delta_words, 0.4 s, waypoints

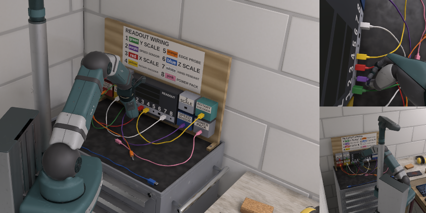R -60 1059 1881, -11 55 83, 31 81 -50, 0, tips 14 32 125, 21 43 117, 5 40 64. Base. Camera 1118, 3 48 88, 100 -6 0

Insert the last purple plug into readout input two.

R right 3 up 2 away 5 tipaway 0t502505498i499492495m500500501 B500500500
